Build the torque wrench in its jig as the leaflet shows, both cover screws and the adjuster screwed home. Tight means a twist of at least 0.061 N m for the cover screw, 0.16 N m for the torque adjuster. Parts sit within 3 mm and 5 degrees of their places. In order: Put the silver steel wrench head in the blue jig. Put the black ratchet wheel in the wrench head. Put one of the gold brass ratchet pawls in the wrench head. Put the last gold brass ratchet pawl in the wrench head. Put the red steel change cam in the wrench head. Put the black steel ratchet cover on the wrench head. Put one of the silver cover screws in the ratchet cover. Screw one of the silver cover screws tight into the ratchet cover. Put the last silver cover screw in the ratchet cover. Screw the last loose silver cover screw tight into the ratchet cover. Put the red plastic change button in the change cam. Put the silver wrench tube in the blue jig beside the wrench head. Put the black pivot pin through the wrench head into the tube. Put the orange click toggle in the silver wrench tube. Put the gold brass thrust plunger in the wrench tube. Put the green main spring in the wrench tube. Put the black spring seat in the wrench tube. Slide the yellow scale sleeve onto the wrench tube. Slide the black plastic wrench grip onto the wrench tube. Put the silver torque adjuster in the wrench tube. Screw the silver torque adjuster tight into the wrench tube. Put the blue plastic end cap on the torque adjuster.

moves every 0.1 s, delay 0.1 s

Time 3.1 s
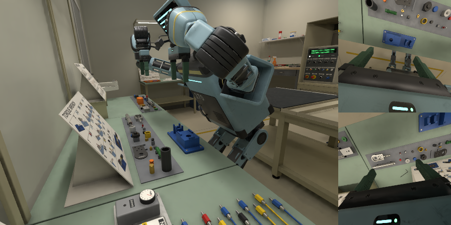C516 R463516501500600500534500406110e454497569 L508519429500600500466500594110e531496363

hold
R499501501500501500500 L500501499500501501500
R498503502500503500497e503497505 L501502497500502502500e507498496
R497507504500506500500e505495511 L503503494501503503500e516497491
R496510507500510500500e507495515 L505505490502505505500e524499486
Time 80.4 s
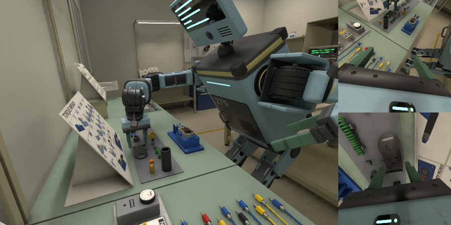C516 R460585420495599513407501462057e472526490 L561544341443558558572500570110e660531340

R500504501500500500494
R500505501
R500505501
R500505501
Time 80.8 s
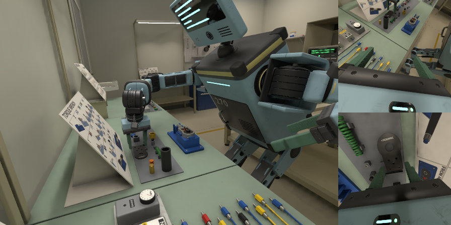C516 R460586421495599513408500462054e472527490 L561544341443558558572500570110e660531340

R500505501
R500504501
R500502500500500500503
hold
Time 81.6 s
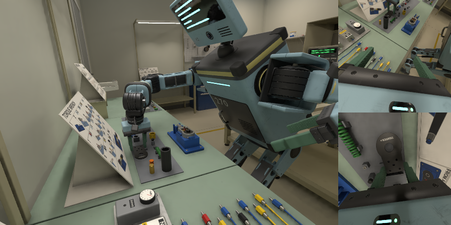C516 R460589421495599513408501462048e472528490 L561544341443558558572500570110e660531340

R500500500500500500490
R500500500500500500490
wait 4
R500498499
R501495499
R501493499
R500494499
R500494499
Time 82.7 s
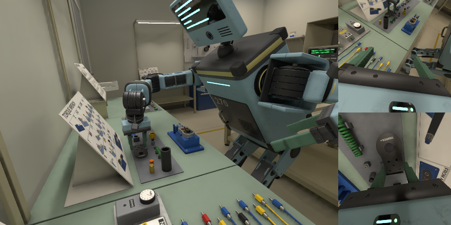C516 R460587421495599513408500462048e472527490 L561544341443558558572500570110e660531340

R500493499
R500493499
R500492499
R501486500499500499500
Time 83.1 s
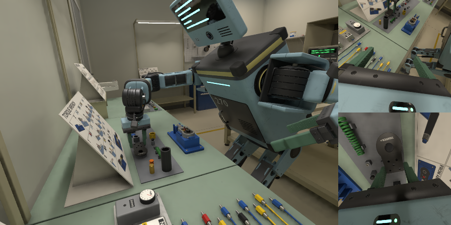C516 R460584420495599513408501462048e472526490 L561544341443558558572500570110e660531340

R501480500
R502476501498501499500
R504474501497501499500
R510475503497501500500
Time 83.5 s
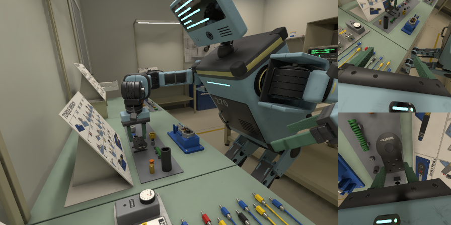C516 R461576420497599511407501462048e471522491 L561544341443558558572500570110e660531340

R518480505498501499500
R523487507498501499500
R526494509497501499500
R527498509497501499500
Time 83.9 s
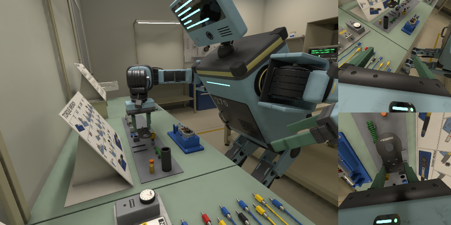C516 R467568423498600507407500464048e471518496 L561544341443558559572500570110e660531340

R528500509497501499500e499499513
R527499509497501499500
R526498510498501498500
R526499510498501498500
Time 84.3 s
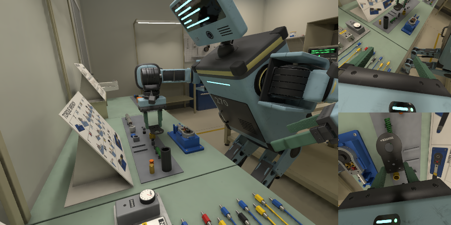C516 R479567427498600502406499465048e470518502 L561544341443558559572500570110e660530340

R527499509
R528499509499500500500
R528498509
R527499510
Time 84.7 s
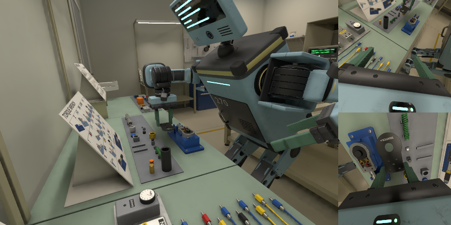C516 R491567432500600500406500466048e469519506 L561544341443558559572500570110e660531340

R526499510
R526500510
R526500509
R523503507e500498497
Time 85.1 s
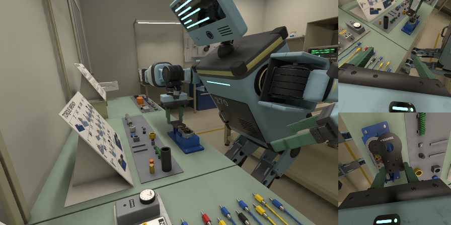C516 R503567437500600500406500466048e469519506 L561544341443558558572500570110e660531340

R518505505
R511506503
R504506501
R501504500
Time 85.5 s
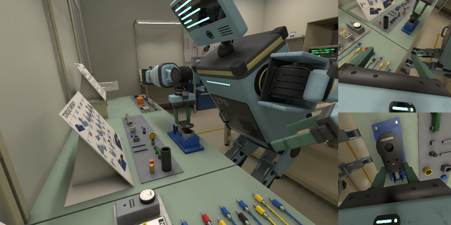C516 R511568440500600500406500466048e469519504 L561544341443558558572500570110e660530340

R500502500
R500502500
hold
R500501500
